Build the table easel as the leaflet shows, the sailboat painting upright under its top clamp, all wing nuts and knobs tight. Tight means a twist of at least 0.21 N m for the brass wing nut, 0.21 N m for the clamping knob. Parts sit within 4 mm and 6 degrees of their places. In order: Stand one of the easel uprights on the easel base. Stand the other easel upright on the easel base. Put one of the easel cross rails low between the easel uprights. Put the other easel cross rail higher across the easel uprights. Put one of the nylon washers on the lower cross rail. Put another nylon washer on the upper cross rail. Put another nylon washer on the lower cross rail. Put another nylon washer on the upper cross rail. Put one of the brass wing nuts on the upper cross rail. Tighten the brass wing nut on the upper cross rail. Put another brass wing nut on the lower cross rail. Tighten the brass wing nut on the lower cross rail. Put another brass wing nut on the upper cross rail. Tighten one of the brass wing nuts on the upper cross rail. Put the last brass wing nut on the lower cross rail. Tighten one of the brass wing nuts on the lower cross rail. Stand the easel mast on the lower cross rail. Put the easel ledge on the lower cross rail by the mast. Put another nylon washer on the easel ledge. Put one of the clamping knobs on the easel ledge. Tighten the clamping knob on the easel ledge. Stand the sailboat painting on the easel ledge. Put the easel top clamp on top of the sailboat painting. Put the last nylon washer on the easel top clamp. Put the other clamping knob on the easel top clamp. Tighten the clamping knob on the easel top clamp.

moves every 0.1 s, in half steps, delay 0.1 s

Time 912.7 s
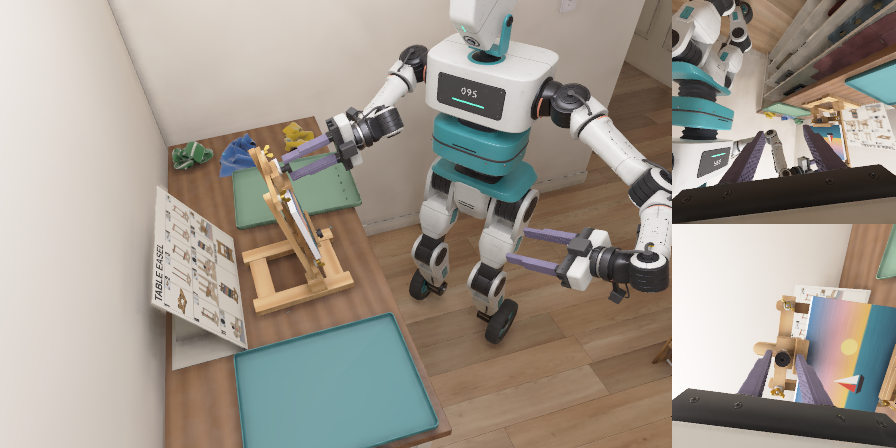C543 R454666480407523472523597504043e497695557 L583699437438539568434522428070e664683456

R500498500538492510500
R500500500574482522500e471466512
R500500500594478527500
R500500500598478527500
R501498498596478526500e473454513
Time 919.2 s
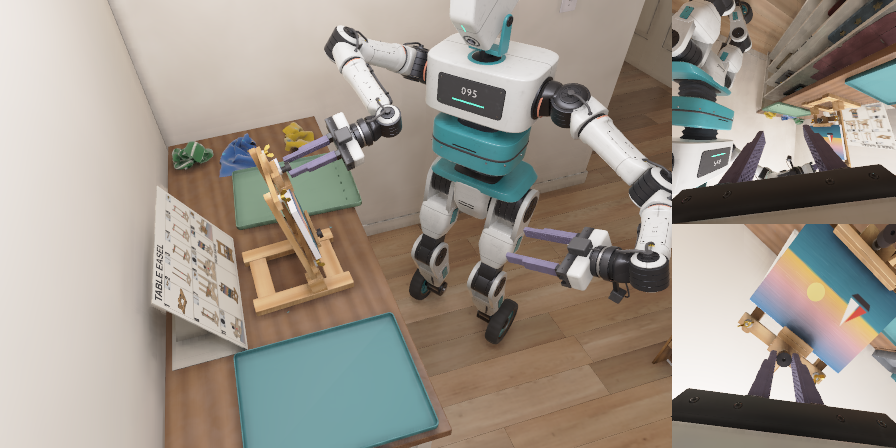C543 R454665480407522471536542417027e492632568 L584699437438539568434522428070e664682456

R498502499401524470500
R499502497403524471500
R499502497402522473500e485538499
R499502497400522472500
R498502499401522470500
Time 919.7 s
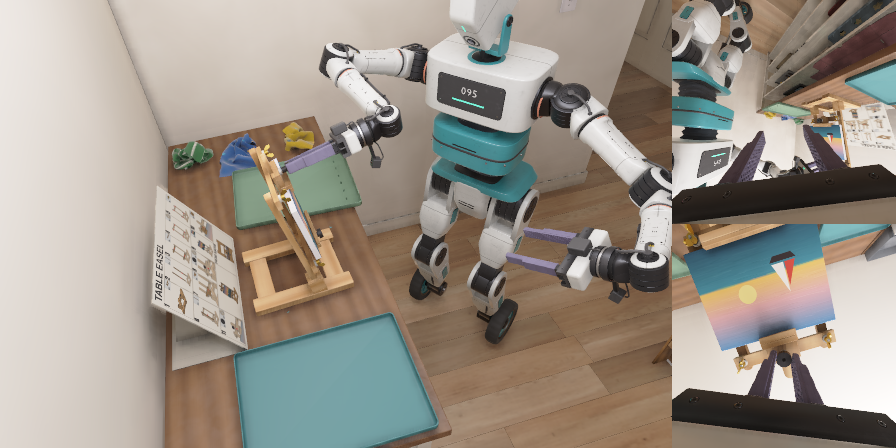C543 R453665481407521471516450415027e486642568 L584699437438539568434522428070e664682456

R498504499403522471500
R500504500403524471500e491542495
R500502500401524470500
R498502499401522470500
R498502499403522471500
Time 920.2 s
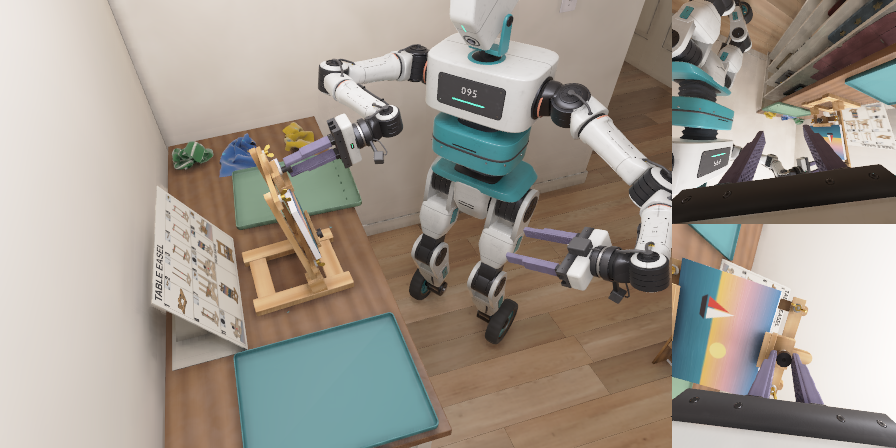C543 R454665481406521471482402489027e483654567 L584699437438539568434522428070e664682456

R500504500403524471500e500544491
R500504500401524470500
R500504500401522470500
R498504499403522471500
R498504499403524471500e507544490
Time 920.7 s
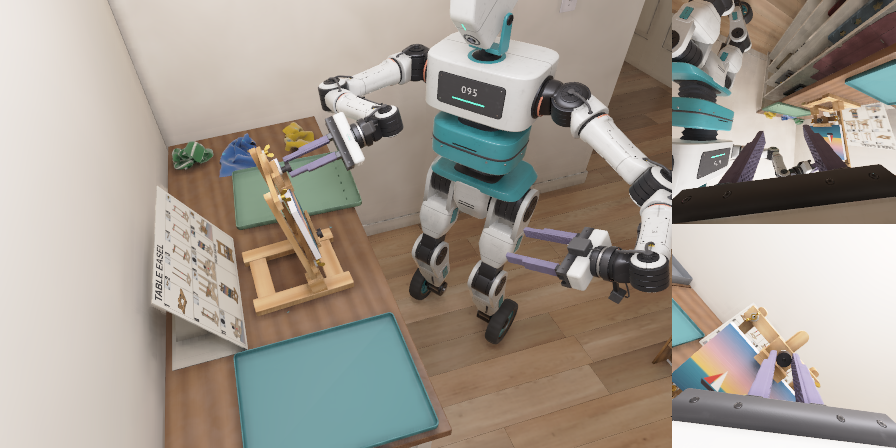C543 R454665481406521472465442573027e483667565 L584699437438539568434522428070e664682456

R500504500401524470500
R500504500401522470500
R498504499403522471500
R498504499403522471500e520544488
R498502499403522471500
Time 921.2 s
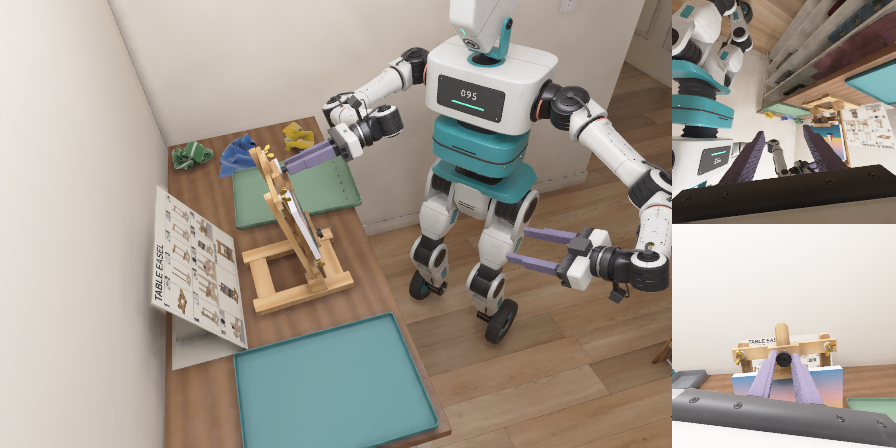C543 R454665480406521472480533592027e487680562 L584699437438539568434522428070e664684456

R500504500401522470500
R500504500401522470500e528544485
R500502500403524471500
R498502499409522472500
R498502499442514482500
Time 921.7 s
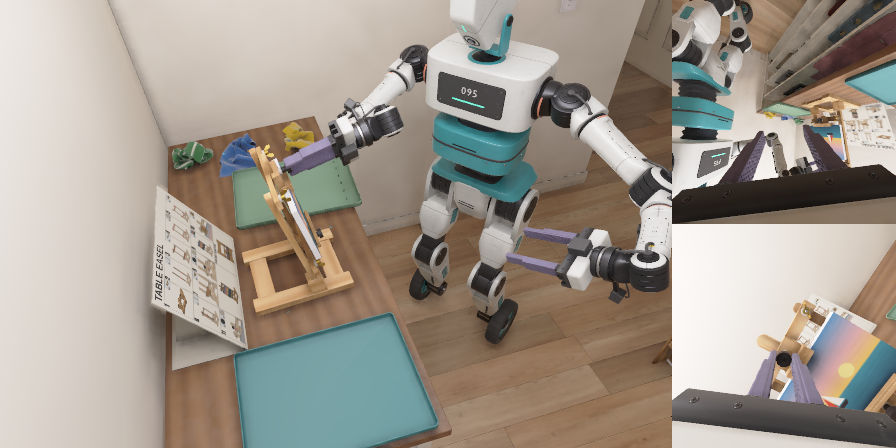C543 R454665480407522472514595530027e494692558 L584699437438539568434522428070e664682456

hold
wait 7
R500502500500500500516
hold
hold
hold
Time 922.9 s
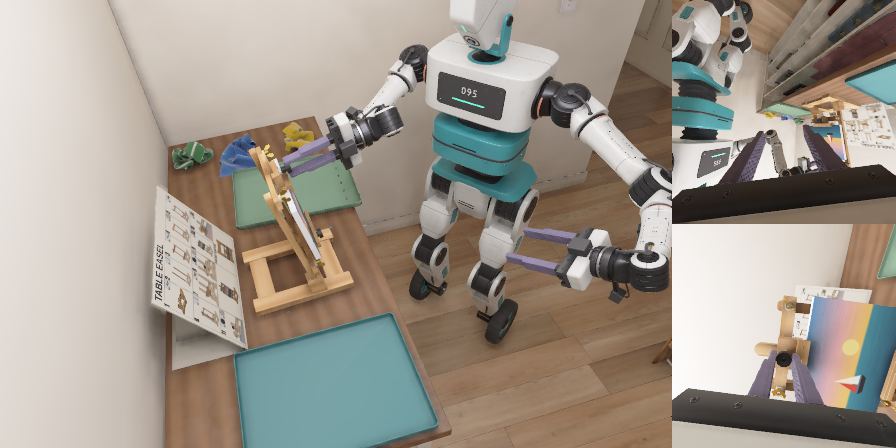C543 R454665480407522472522597504027e497695557 L584699437438539568434522428070e664682456

hold
hold
R500498500518496505500e488488505
R500498500557486515500
R499500502586480525500
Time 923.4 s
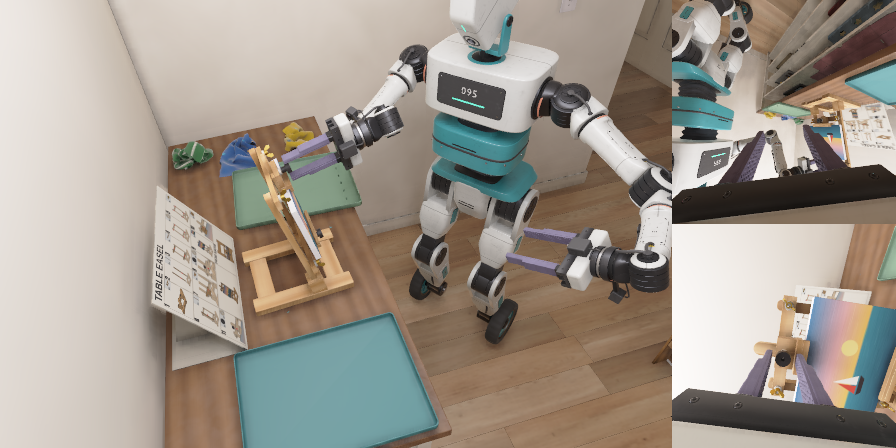C543 R454665480407523472521597509043e496694557 L584699437438539568434522428070e664682456

R500500500596478528500e470458516
R500500500598478527500
R500500500598478527500
R500500500596478526500e478452513
R498500499596478526500
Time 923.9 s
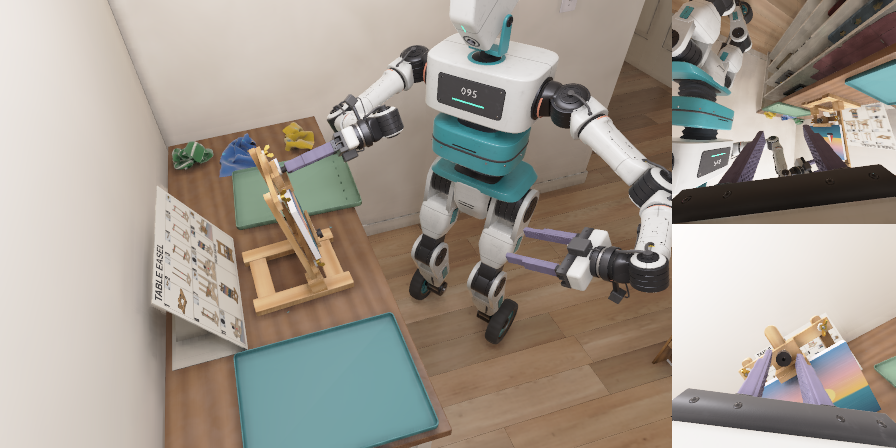C543 R454666480406522472489556582043e488684561 L584699437438539568434522428070e664682456

R498500499596476526500
R500502500598476527500e485450512
R500500500598478527500
R500498500596478526500
R501498498596478526500
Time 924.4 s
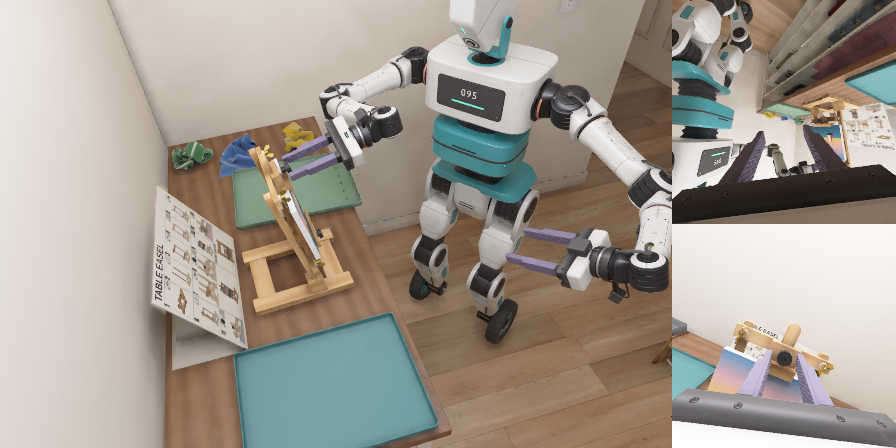C543 R453666481406521472466464587043e484670565 L583700437438539568434522428070e664683456

R500500500598478527500e496450507
R500500500598478527500 Le499498502
R500500500596476526500
R500504500596478526500e503454508
R500500500596478526500
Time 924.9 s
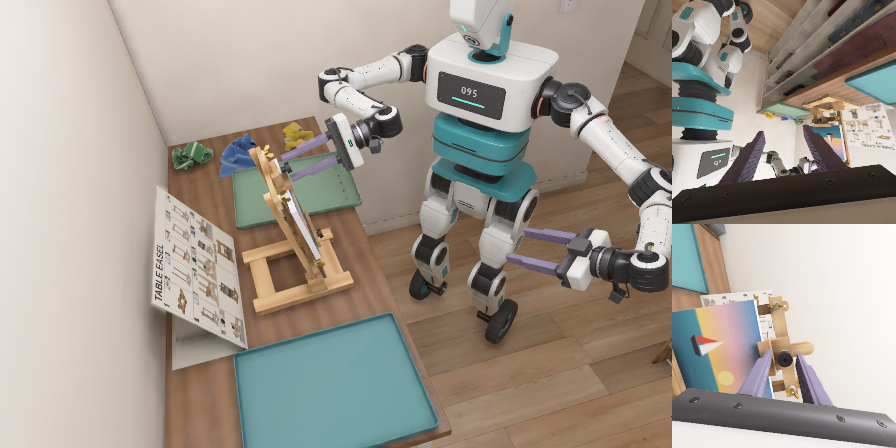C543 R453666481407521471474404515043e483658567 L584700437438539568434522428070e663683456

R503500499598478527500
R503500499598476527500
R500500500596476526500
R500500500596478526500e513454505
R502500501597478529500
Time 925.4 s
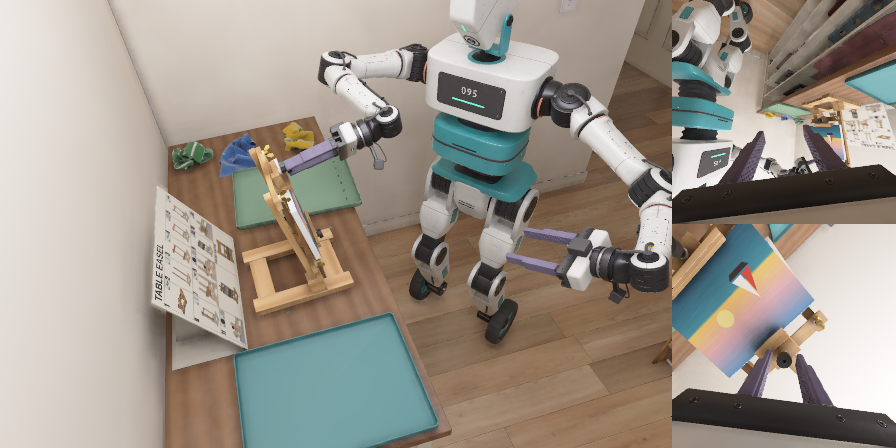C543 R453665481407521471506429429043e485646568 L584699437438539568434522428070e663683456

R502500501597476529500
R500500500596476526500
R500500500596478526500
R500500500598478527500e525460499
R500500500598478527500
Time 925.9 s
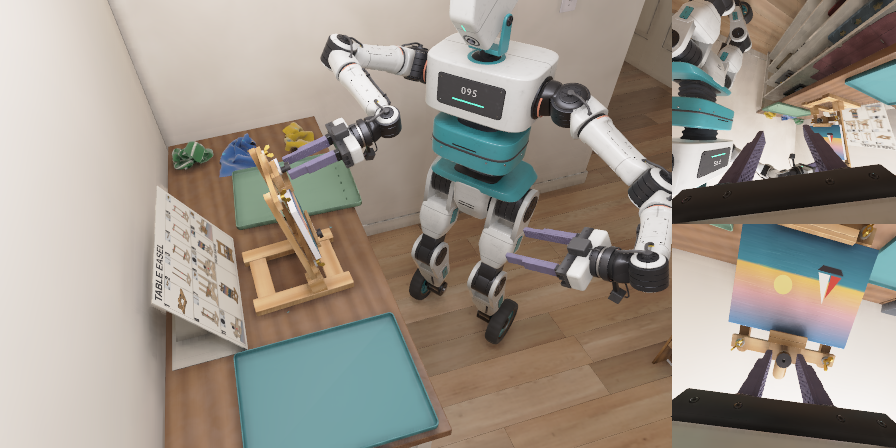C543 R453665480407522470533517407043e490635568 L583699437438539568434522428070e663683456

R500498500596478526500
R501500498596478526500
R501500498598476527500
R500500500598476527500
R502500501579482522500e523472498
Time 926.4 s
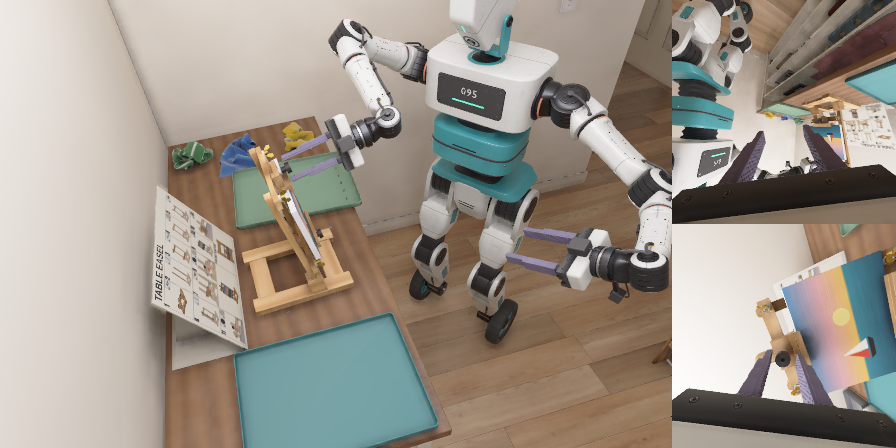C543 R453665480407523471532589468043e496626568 L583699437438539568434522428070e663683456

R502500501539490511500
hold
hold
R498500499500502500497
hold
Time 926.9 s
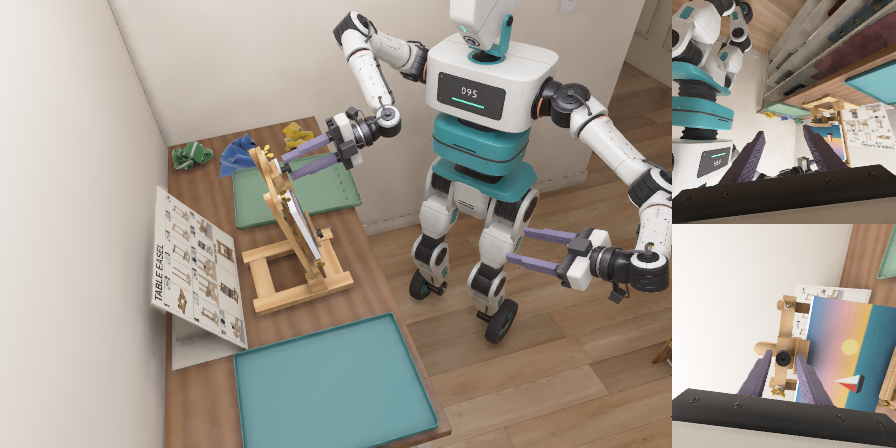C543 R454665480407523471522597504043e499622568 L583699437438539568434522428070e663683456

R500500500500500500500
hold
R500500500500500500497
hold
R500500500500500500497
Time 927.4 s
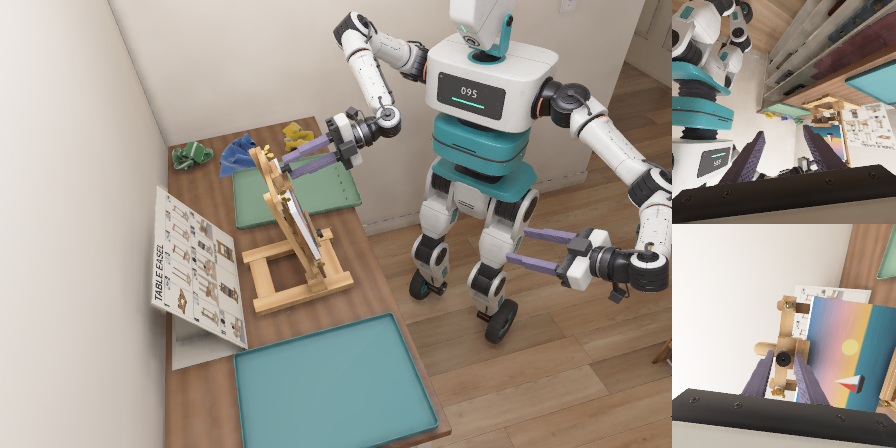C543 R453665480407523472522597504037e500622567 L583699437438539568434522428070e663683456

hold
R500500500500500500497
R500500500
R500500500500500500497
hold
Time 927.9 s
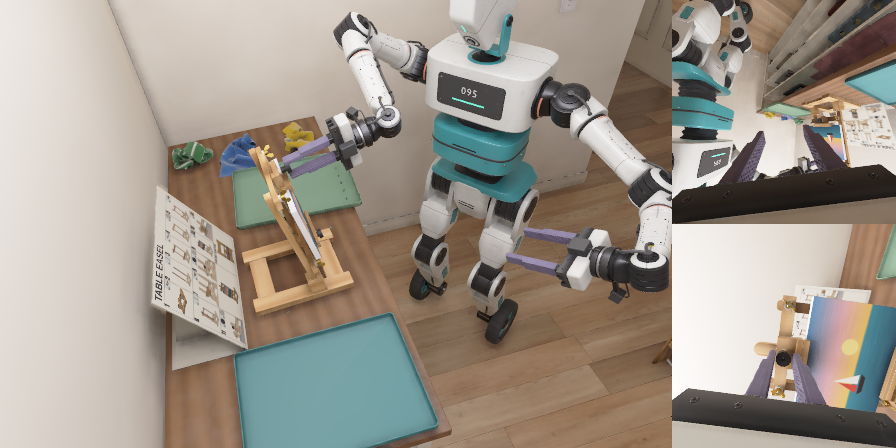C543 R454665480407523472522597504031e500622567 L584699437438539568434522428070e663683456

R500502500500500500497
hold
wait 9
R500502500463508488500
R499502502426516478500
R497504501414520475500
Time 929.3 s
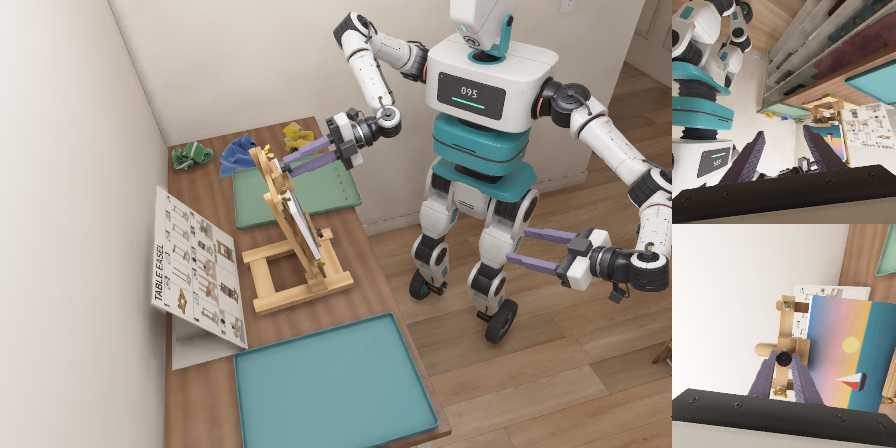C543 R454665480407522472525597493027e499623567 L584699437438539568434522428070e663683456

R497504501414520475500
R497504501412520474500
R497504501412520474500e480526503
R499504502412520474500
R500506500419520475500
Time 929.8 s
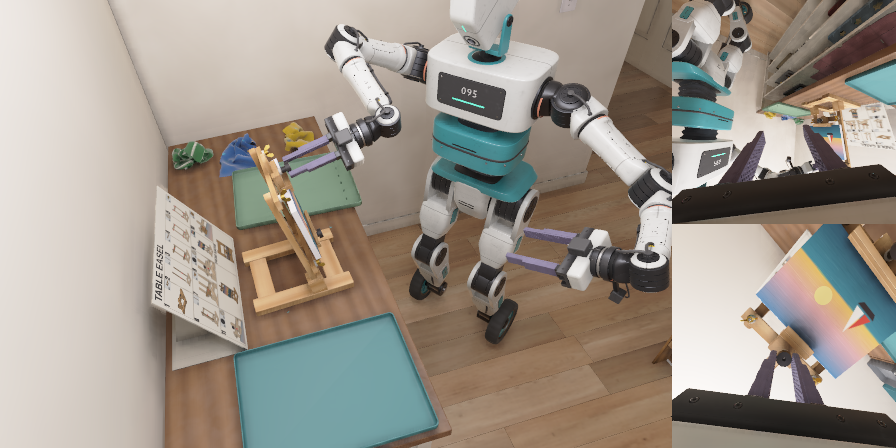C543 R453665480407522470537552423027e492631568 L584699437438539568434522428070e663683456

R500506500448512483500
hold
hold
hold
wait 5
R498504499458510485500
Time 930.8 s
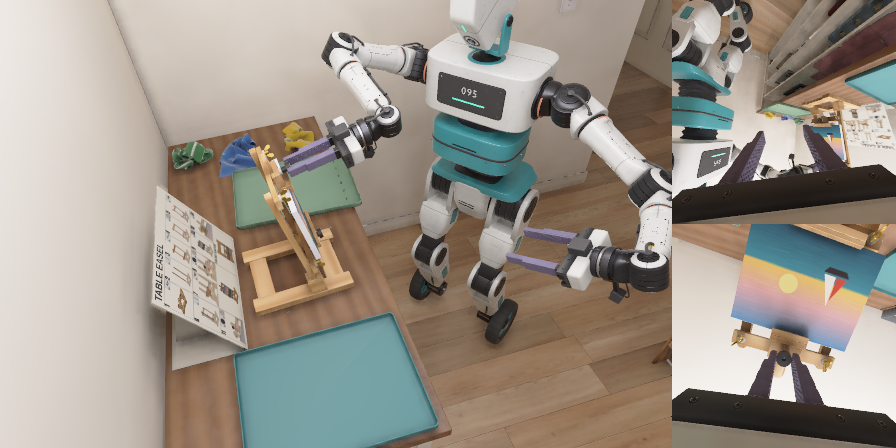C543 R453664481407521470533514407027e490635568 L584699437438539568434522428070e663683456

R498504499417520474500
R498504499401524470500
R500504500399524469500e485538499
R501504498396524470500
R499504497404522472500
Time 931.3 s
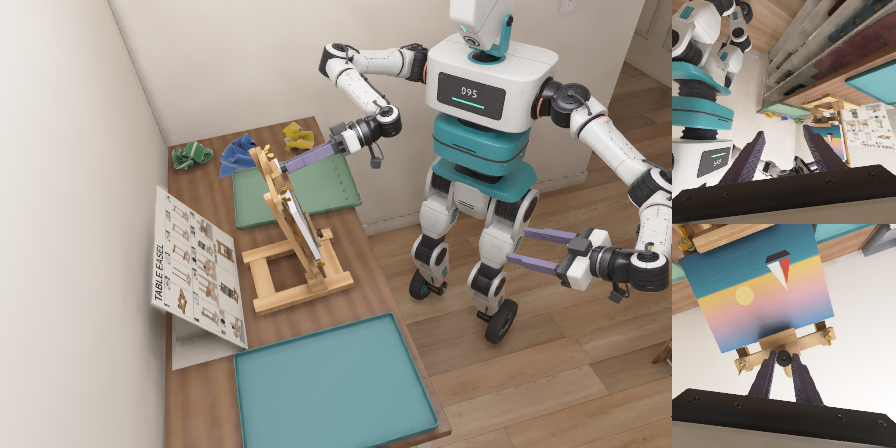C543 R453665481407521471514446417027e486643568 L584699437438539568434522428070e663683456

R499504497442514482500
R499504497479504492500
R501504498496500498500
hold
hold
